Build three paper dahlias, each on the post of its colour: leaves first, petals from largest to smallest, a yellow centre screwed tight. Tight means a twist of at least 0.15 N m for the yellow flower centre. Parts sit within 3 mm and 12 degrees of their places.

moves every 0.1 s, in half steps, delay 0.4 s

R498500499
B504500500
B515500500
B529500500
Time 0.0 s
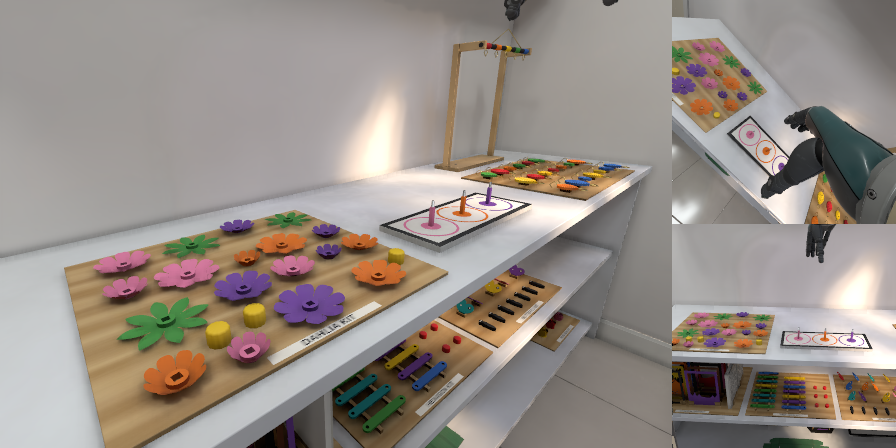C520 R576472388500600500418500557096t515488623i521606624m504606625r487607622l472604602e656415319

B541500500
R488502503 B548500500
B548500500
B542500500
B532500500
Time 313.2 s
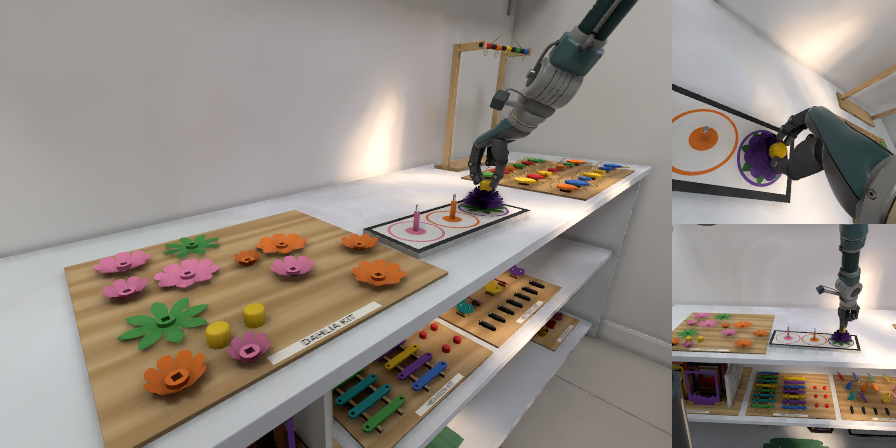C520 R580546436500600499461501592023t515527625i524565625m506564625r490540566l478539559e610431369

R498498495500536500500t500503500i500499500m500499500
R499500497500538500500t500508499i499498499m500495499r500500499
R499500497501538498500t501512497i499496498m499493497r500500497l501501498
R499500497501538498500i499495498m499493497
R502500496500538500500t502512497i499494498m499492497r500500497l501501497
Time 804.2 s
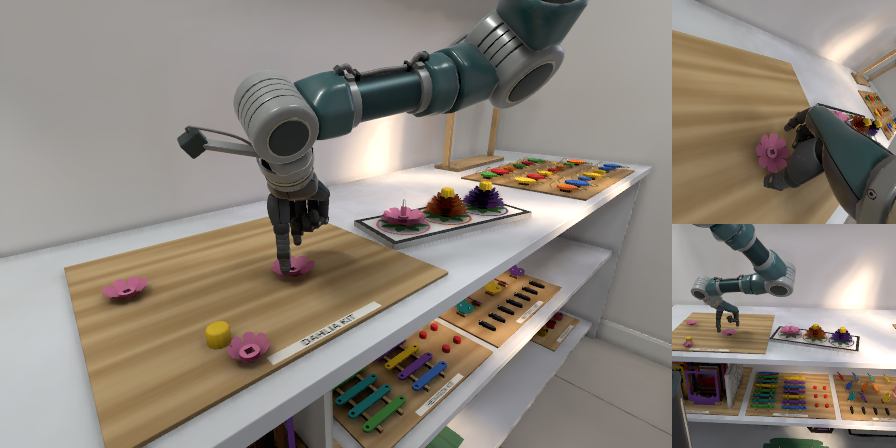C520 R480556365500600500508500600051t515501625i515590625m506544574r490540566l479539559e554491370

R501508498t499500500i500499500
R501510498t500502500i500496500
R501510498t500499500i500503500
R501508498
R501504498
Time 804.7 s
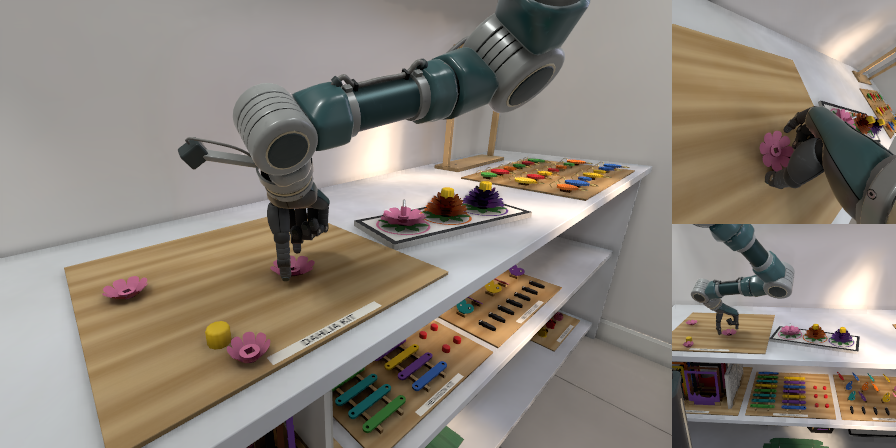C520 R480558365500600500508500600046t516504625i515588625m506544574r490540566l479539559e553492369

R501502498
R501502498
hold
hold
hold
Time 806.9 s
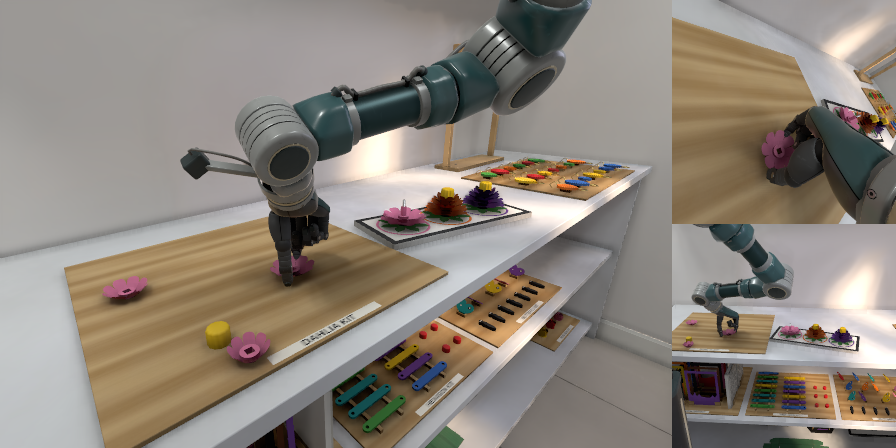C520 R480561365500600500508500600037t515509625i515578626m506544570r490540562l479539556e553493369

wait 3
R501498498
R501496498
R501492498
R501486498
R500474500500502500500e500488511
R504464502
R517454512500504500500
R532448526500506500500
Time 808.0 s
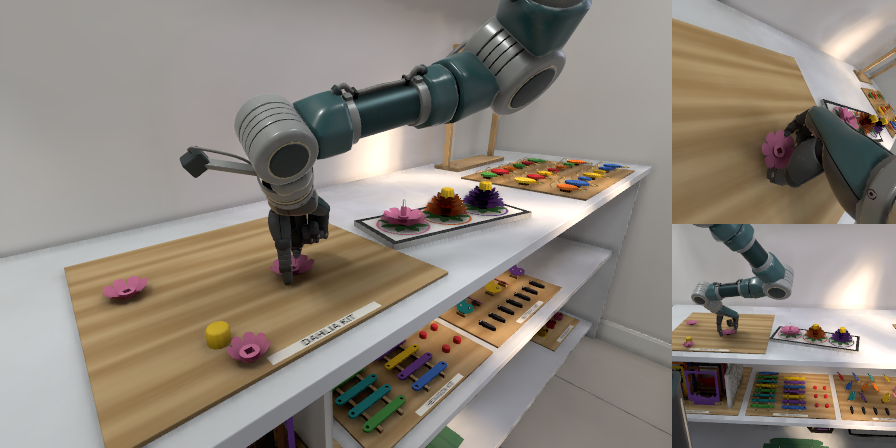C520 R480560365500600500508500600037t515510625i515578626m506544568r490541561l479540555e553493369

R549448542501508503500
R559454553499508502500
R563462559500508500500e565440531
R565472560500508500500
R566482563500510500500
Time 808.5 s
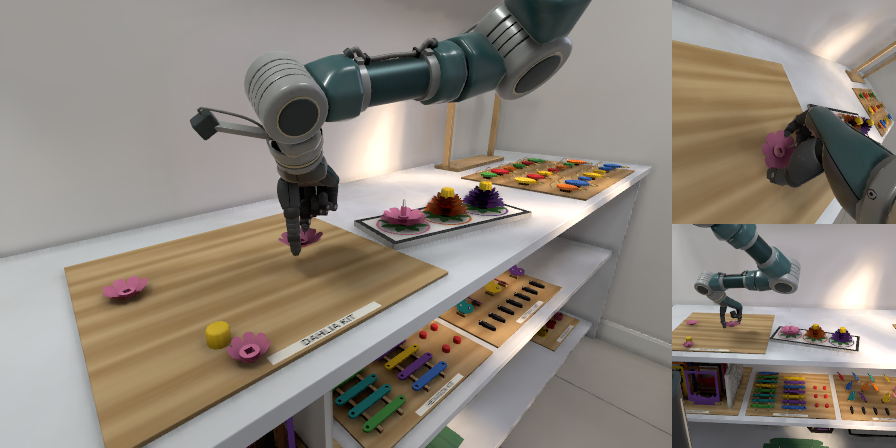C520 R486548371499600500513500599037t515510625i515578626m506544568r490541561l479540555e560486374

R569492562500510500500
R569498562499508502500
R569500562499508502500
R569500562500508500500
R568500559500508500500
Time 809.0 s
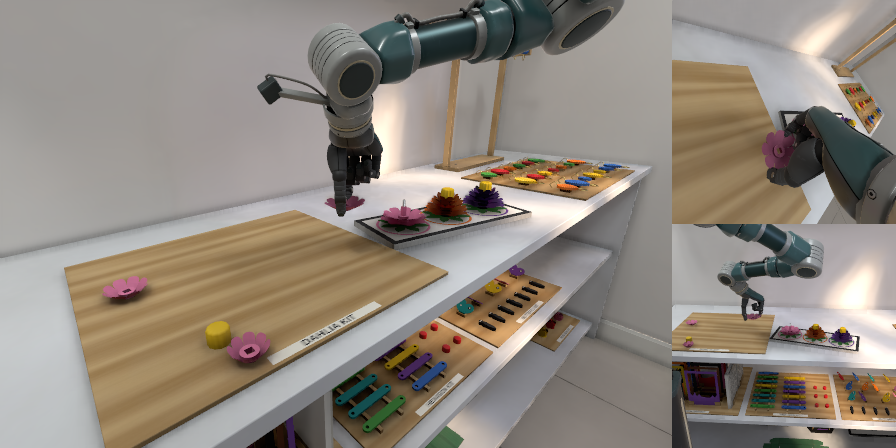C520 R504542388499600499521501598037t515510625i515578626m506544568r490541561l479540555e578470380

R563502555500508500500
R556506545500508500500
R543508537502506501500
R533508528502504501500
R522506519
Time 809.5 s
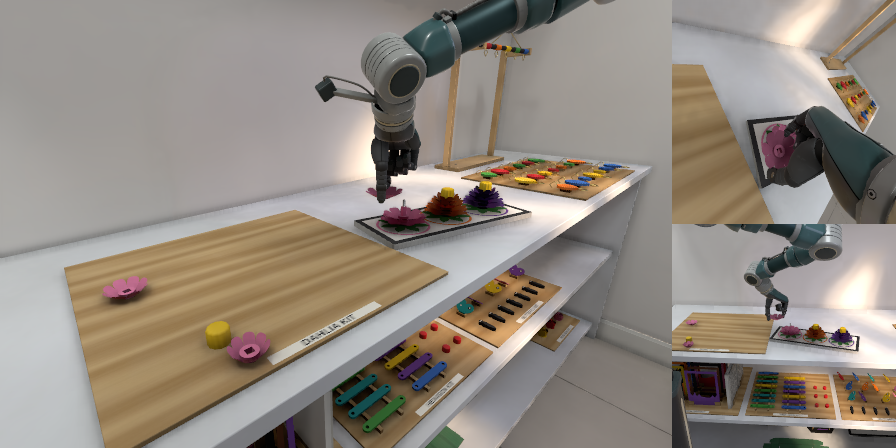C520 R522542404498600499528502596037t515510625i515578626m506544568r490541561l479540555e590455380

R516504509500502500500
hold
R503498499
hold
hold
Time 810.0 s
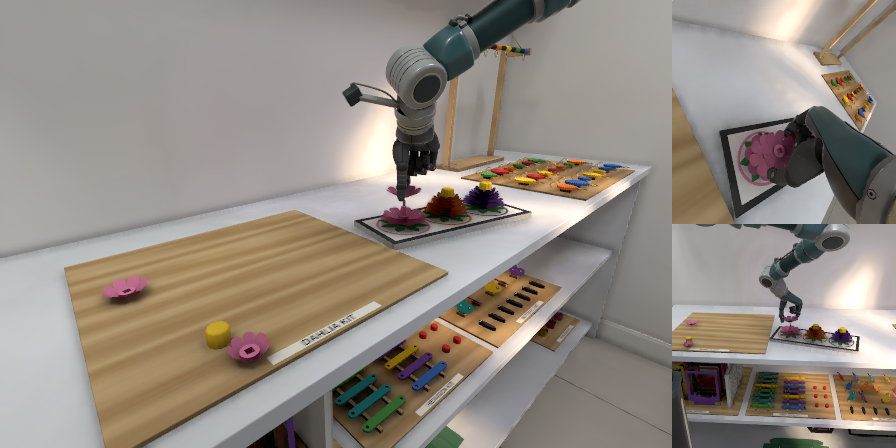C520 R531544411497600499531502595036t515510625i515578626m506544568r490541561l479540555e593450380

hold
hold
R499500497
R497500497
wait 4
R502500496
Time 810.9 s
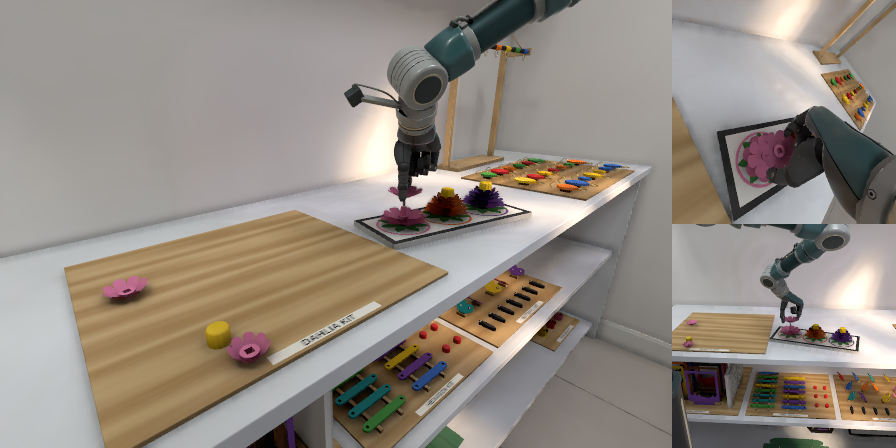C520 R530545411497600499532502595036t515510625i515578626m506544568r490541561l479540555e593450380

R502502496
R502504496500498500500
R501504498
R501506498
R499506497
R499506497i501495499
R501506498
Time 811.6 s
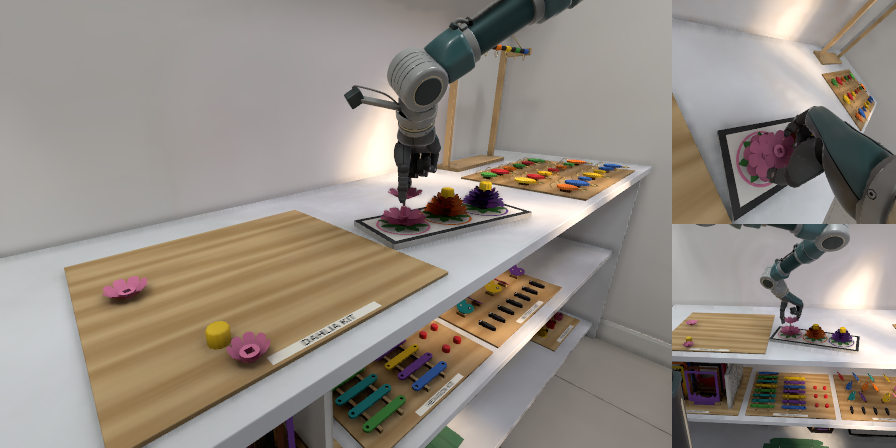C520 R531545411497600499531502595036t515510625i515578626m506544568r490541561l479540555e593450380

R502508496
R502508496
R499506497
R499504497
hold
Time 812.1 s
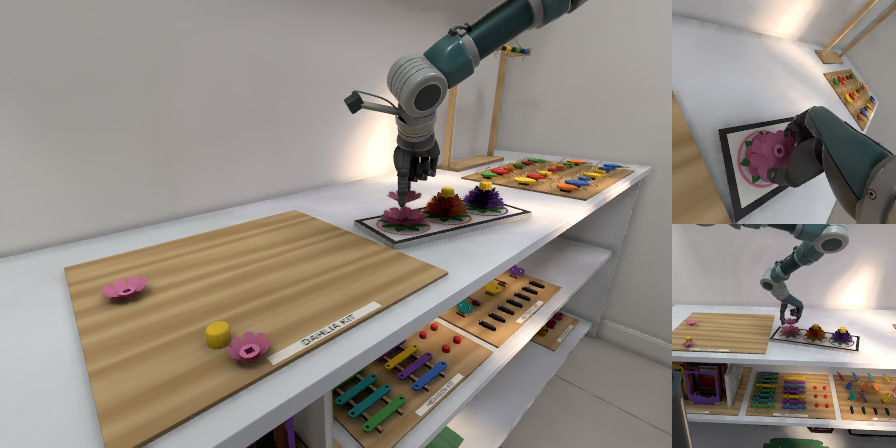C520 R531547412497600499531502595036t515510625i515577625m506544568r490541561l479540555e593452380

hold
hold
R501500498499502502500
R503500499
R503498499497502501500
R502500496
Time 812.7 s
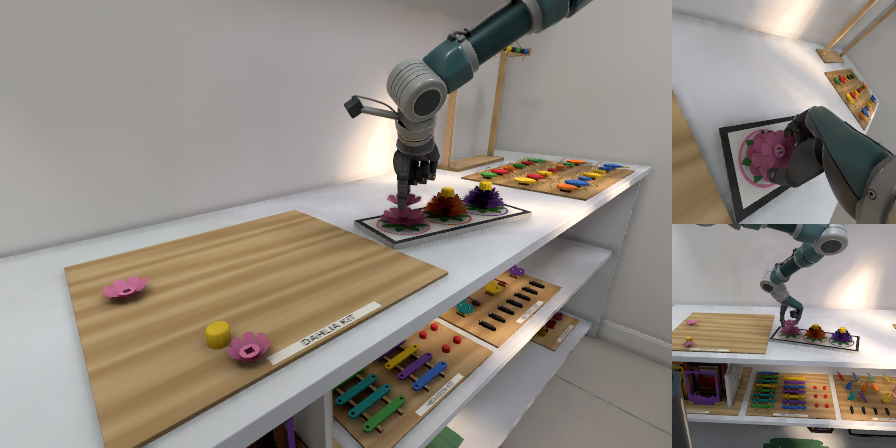C520 R530549411497600499531502595036t515510625i515577625m506544568r490541561l479540555e592453380

hold
R500502496
R499502497
R499504497
R501504498
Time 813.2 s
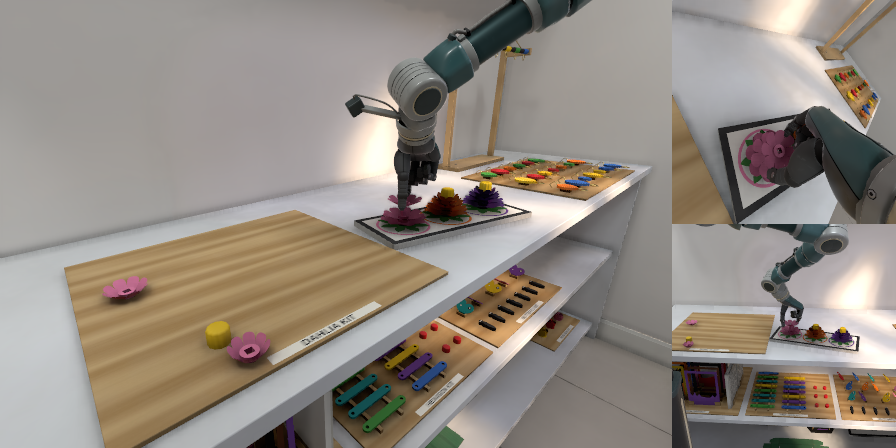C520 R531549411496600498532504595036t515510625i515577625m506544568r490541561l479540555e592453380

hold
R502504496
R500508496
R499510497
R501508498
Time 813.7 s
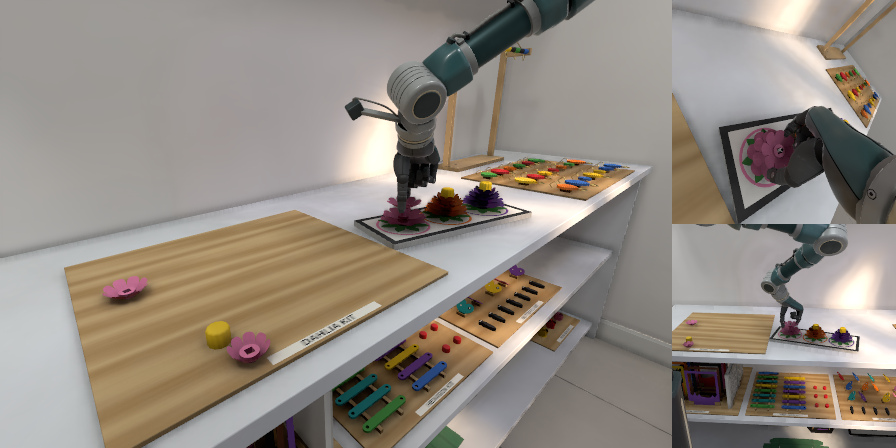C520 R531550411496600497532504595036t515510625i515577625m506544568r490541561l479540555e592454379

R501506498
hold
R499500497e497496503
hold
hold
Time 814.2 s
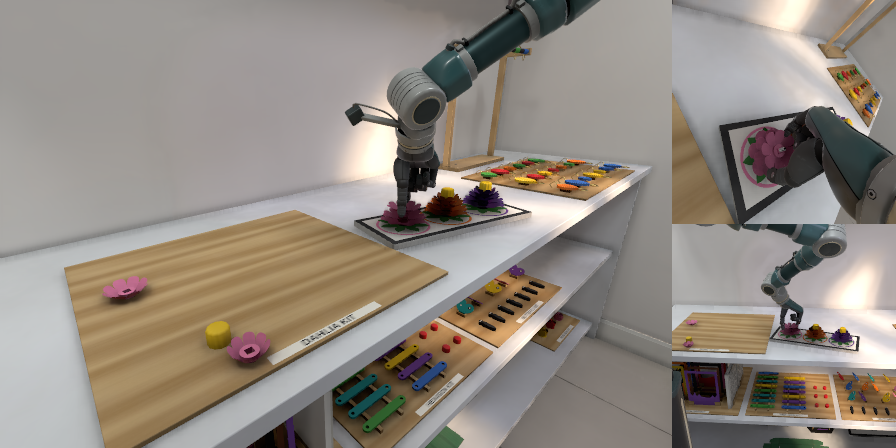C520 R531553411496600497532504595036t515510625i515577625m506544568r490541561l479540555e592455379

hold
Rt501503500i500498500
Rt500501500i500499500
Rt500499500i500501500
Rt500499500i500501500
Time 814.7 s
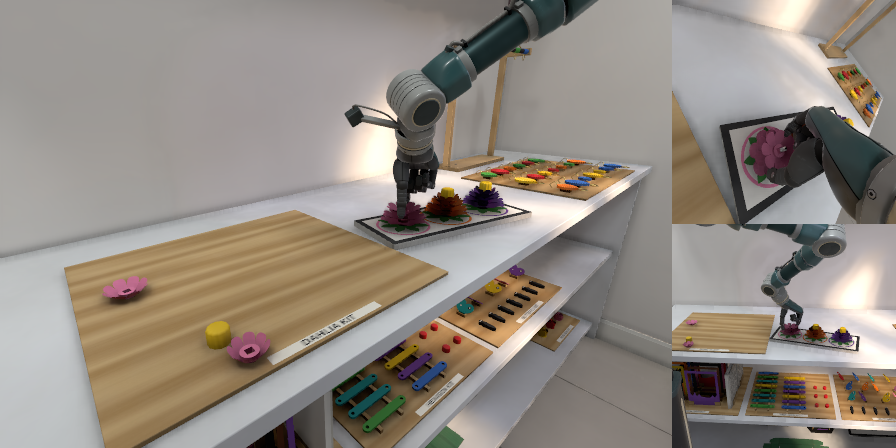C520 R530553411496600497532504595036t515510625i515577625m506544568r490541561l479540555e591455380

Rt500498500i500502500
Rt500497500i500502500
Rt500494500i500507500m500500501r500500501l500500501
Rt500496500i500508500m500500503r500500502l500500502
R501500498t500499500m500500504l500499503
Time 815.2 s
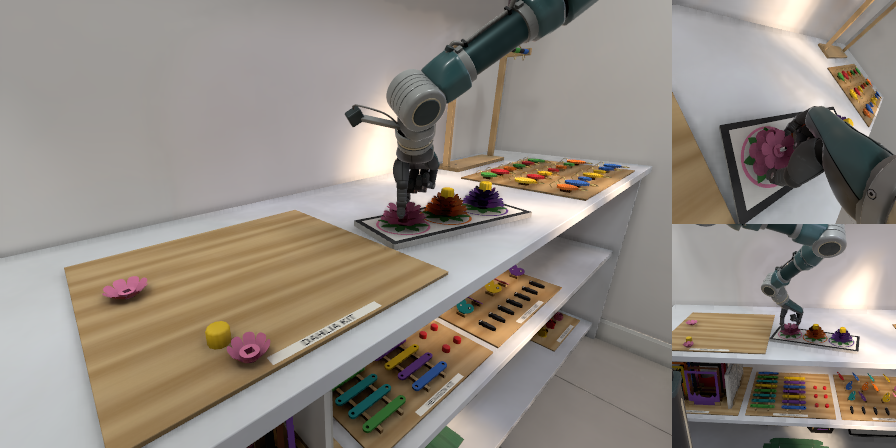C520 R531553411496600497532504595039t515508625i515579625m506544568r490541561l479540555e591455380

Rt500502499m500500504r500500502
Rm500500503r500500502l500499502
Rt500501500
Rr500500502
Rr500499501
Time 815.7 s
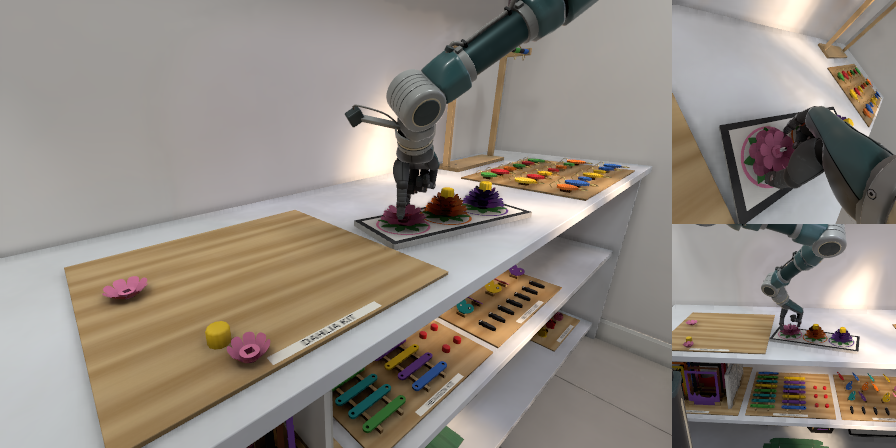C520 R531553412496600497532504595046t515504625i515588625m506543572r490541563l479539558e591455380

Rr500499501l501500501
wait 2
R502496496
R502494496
R501490498
R499484497
R499474497
R501466498
R501470498
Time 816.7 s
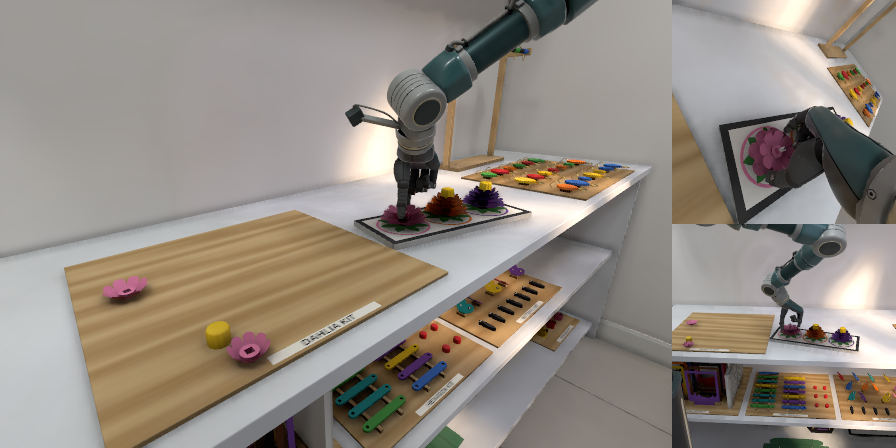C520 R531553411496600497532504595045t515505625i515588625m506543574r490540566l479539560e591454380

R499480497
R497490497
R493494492500498500500
R484496486500496500500
R477494483502494501500
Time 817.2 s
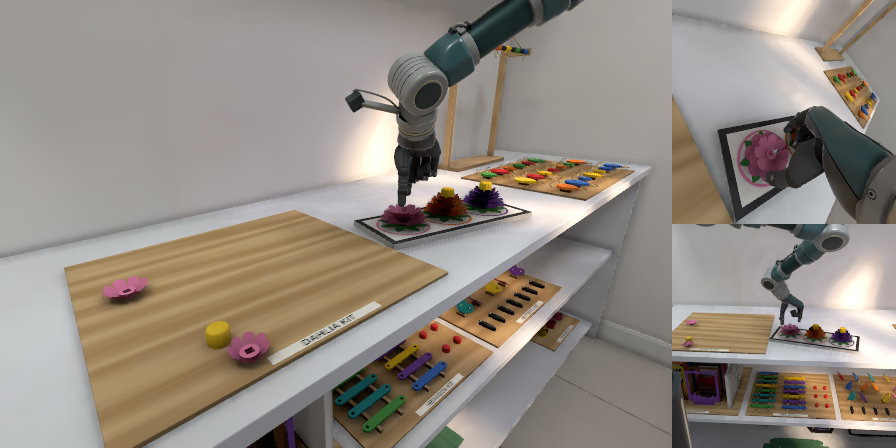C520 R531546411496600498532504595045t515505625i515588625m506543574r490540566l479539560e593450380

R470494480502492501500
R462492476500492500500
R455494469500490500500
R446496465500488500500
R437498459502486501500
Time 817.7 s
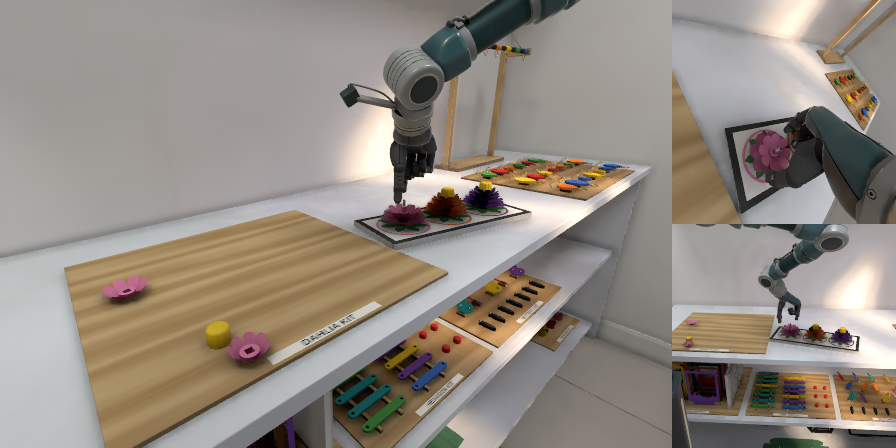C520 R528545410496600498530503595045t515505625i515588625m506543574r490540566l479539560e592451380

R430500455503484499500
R424500450501482498500e453548501
R417500450500482500500
R416500449502482501500
R416502449502480501500
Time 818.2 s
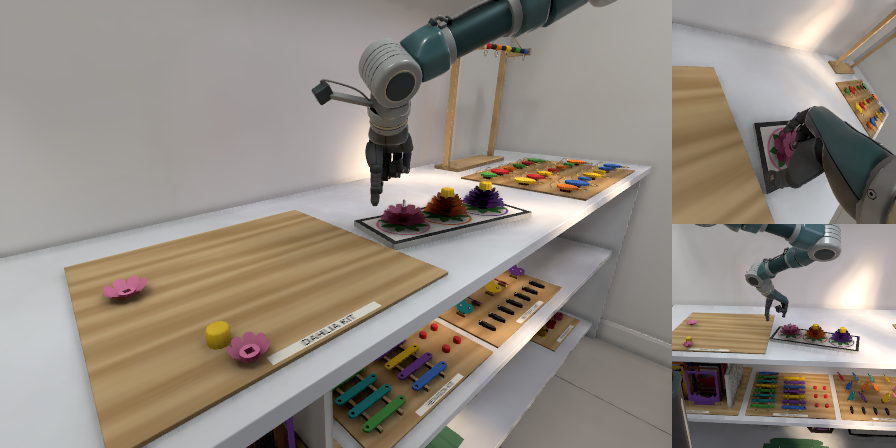C520 R514544402496600498520503598045t515505625i515588625m506543574r490540566l479539560e587460380

R417502450500480500500
R417502450501482498500e433538492
R416502447503482499500
R416502449502480501500
R416502449500480500500
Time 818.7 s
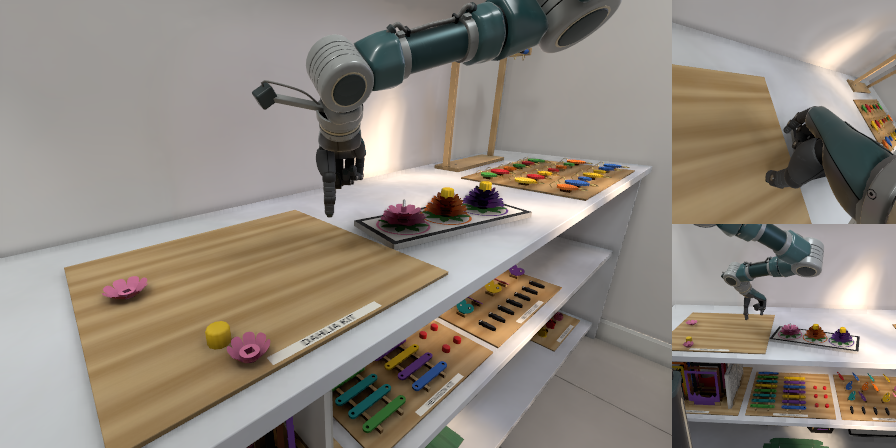C520 R490544388497600498501502600045t515505625i515588625m506543574r490540566l479539560e569476379

R417502450500482500500
R418502448502482501500e428520481
R418502448502482501500
R418504448502480501500
R420508449500480500500
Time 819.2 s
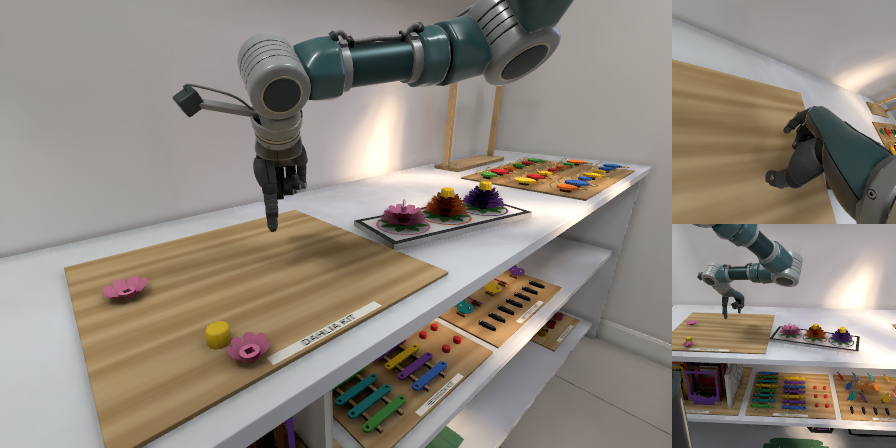C520 R467545375499600498483501599045t515505625i515588625m506543574r490540566l479539560e549486375

R425514453500482500500e434508472
R428518456502484501500
R437520459502486501500
R446518465502486501500
R454518471500488500500
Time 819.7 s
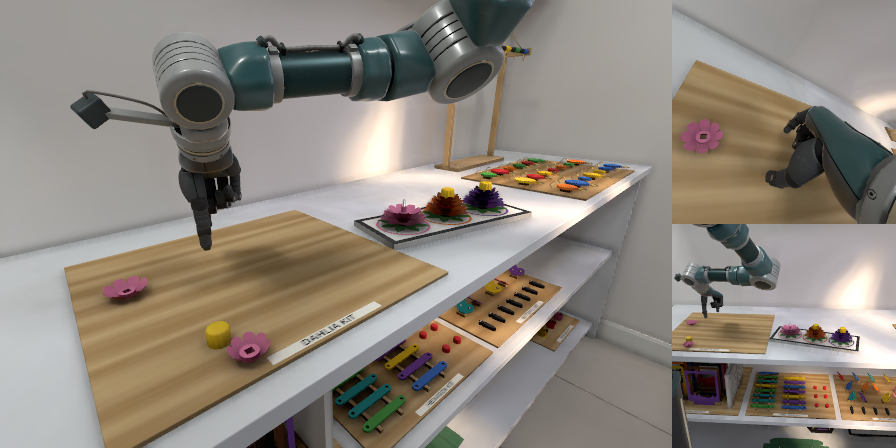C520 R445547362500600499466501594045t515505625i515588625m506543574r490540566l479539560e530489368

R461518474500490500500
R468514479500492500500
R475510482501494503500e477496487
R485506489
R493504492500498500500
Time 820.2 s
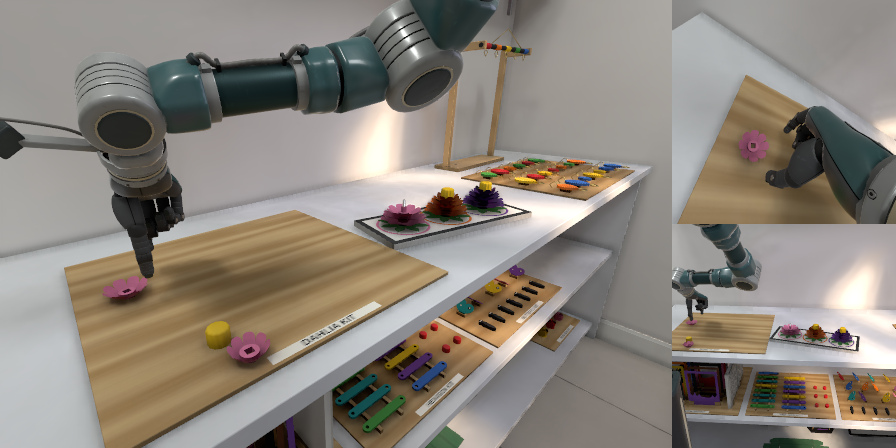C520 R430552354500600499455501589045t515505625i515588625m506543574r490540566l479539560e518491360

R498502495
hold
hold
hold
hold
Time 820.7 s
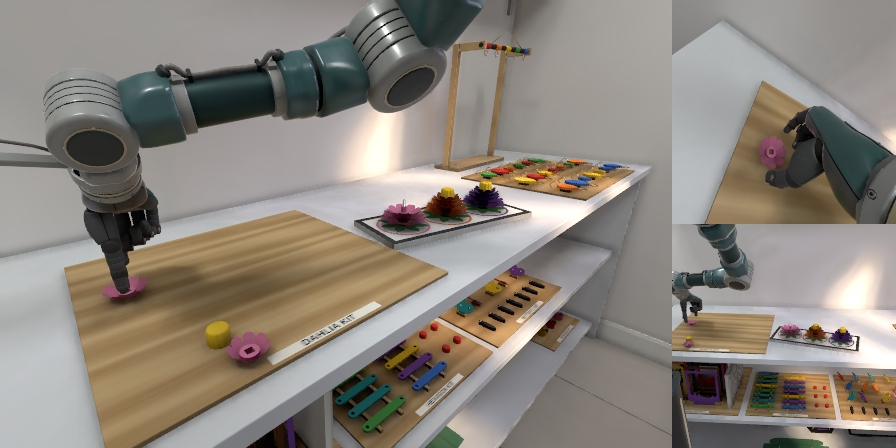C520 R425555351500600500451500587045t515505625i515588625m506543574r490540566l479539560e515491358

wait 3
R501502498t500503500i500495500
R501506498
R499508497t500503500
R499508497t500503500
R500508496t500501500i500497500
R500508496t500508500i500490500m500500498r500500499l500500498
R500508496t500499500i500499500m500500501r499500500l499500500
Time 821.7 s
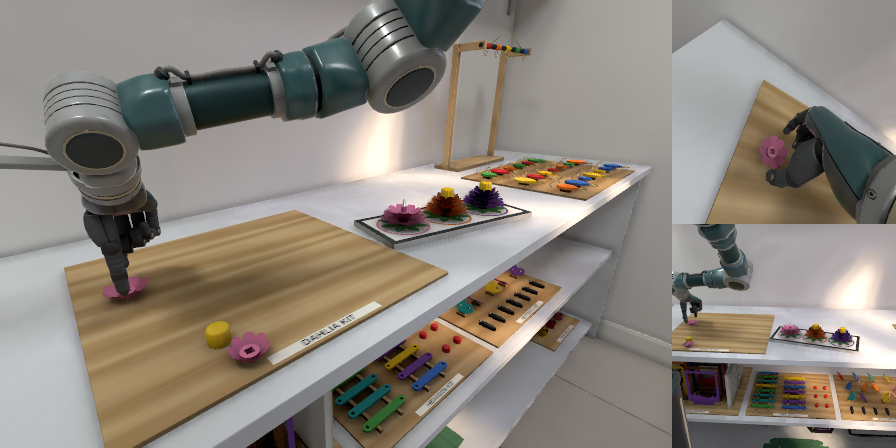C520 R425556351500600500451500587041t515508625i515583625m506543574r490540566l479539560e514491357

R501508498t500501500i500503500m500500501l499500500
R501508498r500500501l500500501
R501508498
R499506497
R501504498
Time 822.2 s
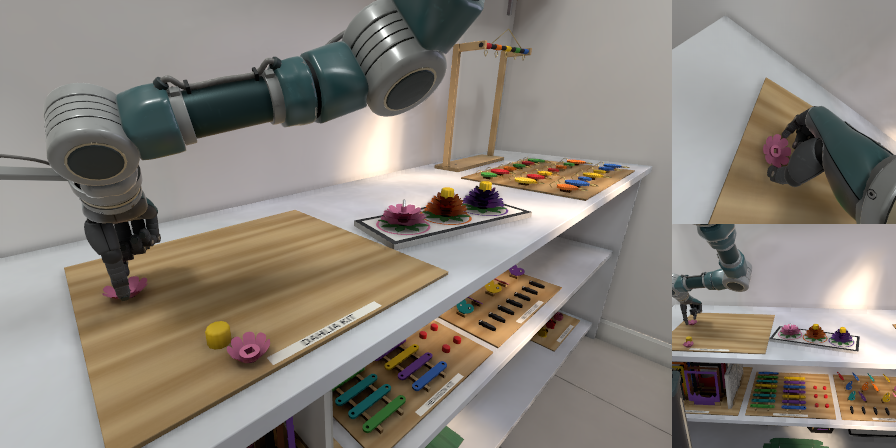C520 R425558351500600500451500587033t515513625i515577625m506543573r490540565l479539559e514492356

R501502498
R501502498
R501502498
hold
hold
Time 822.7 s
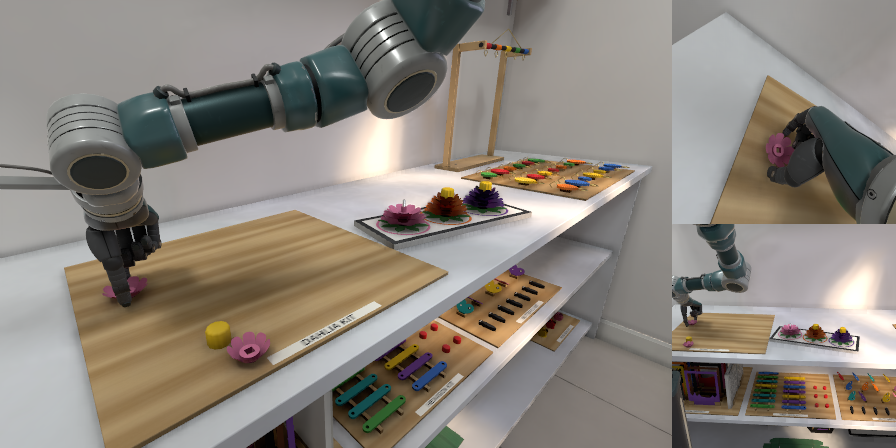C520 R425560351500600500451500587037t515511625i515582625m506543574r490540566l479539560e514492356

hold
Rt500505500i500495500
hold
Rt500505500i500495500
Rt500504500i500495500
Rt500500499i500499500
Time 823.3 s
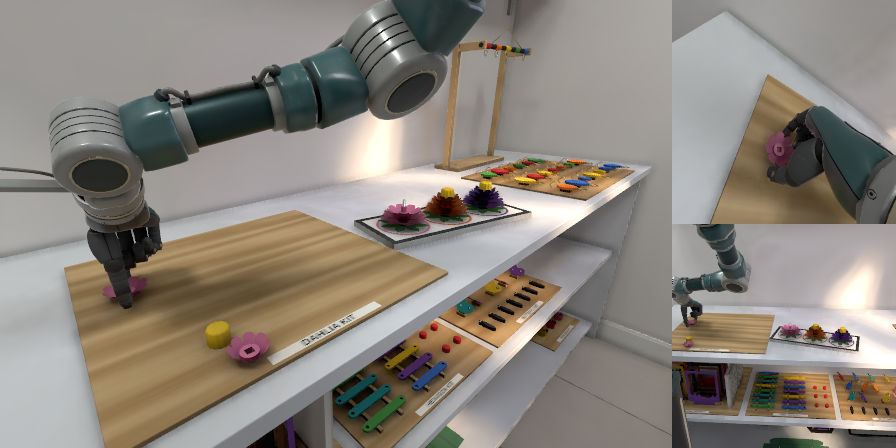C520 R425561351500600500451500587036t515512625i515582625m506543574r490540566l479539560e514493355

Rt500503499i500497500m500500498r500500499l500500499
Rm500500497r500500497l500500498
Rt500504500i500496500m500500497l501500497
Rm500500497r500500497
Rt500504500r500501498l500501498
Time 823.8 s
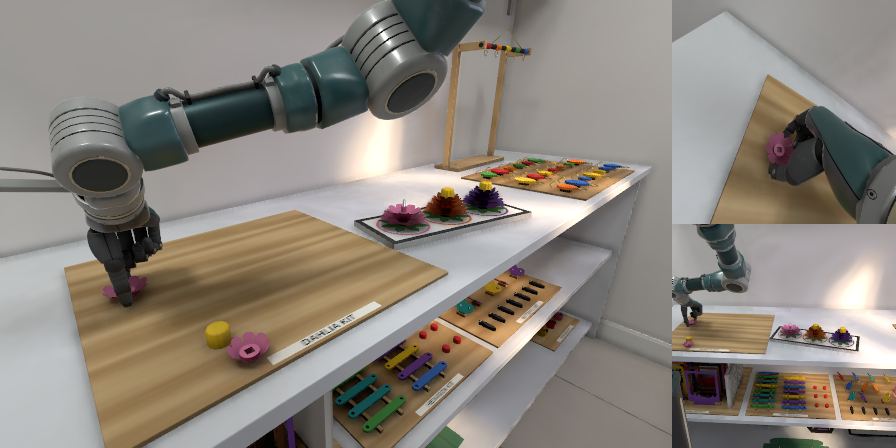C520 R425561351500600500451500587030t515515624i515577625m506544574r490540566l479539560e514493355

Rm500500498
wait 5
R501496498
hold
R501494498
R501492498
R499486497
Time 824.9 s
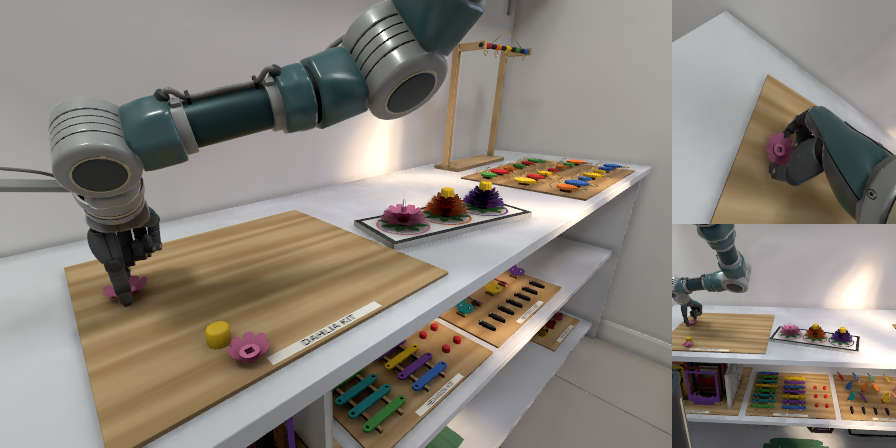C520 R425561351500600500451500587029t515516624i515577626m506544569r490541562l478540556e514493356

R501478498
R503470499
R507466503502502501500
R520462509500504500500
R536460518500506500500e526488534
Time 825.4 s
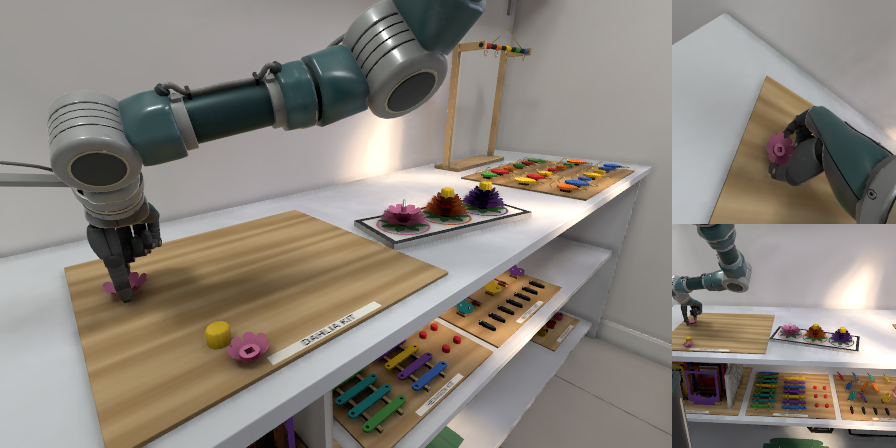C520 R425558351500600500451500587029t515517624i515577626m506544569r490541562l478540556e514492357

R548460524500506500500
R557462530500508500500
R566468534500508500500
R571476537500508500500
R576482541500508500500e568480539
